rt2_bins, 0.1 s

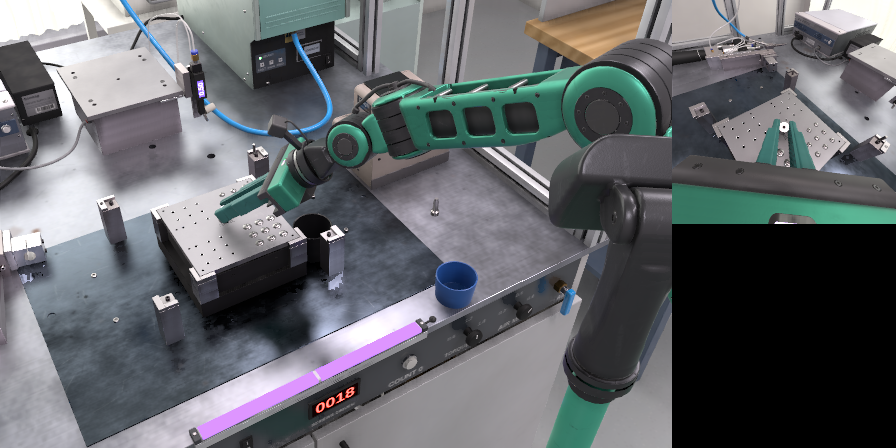R 584 729 119, -1 78 -63, 100 1 0, 16. Camera -258 352 878, 74 17 -66, 23 -97 1

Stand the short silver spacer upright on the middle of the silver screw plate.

0 128 128 126 127 128 128 254
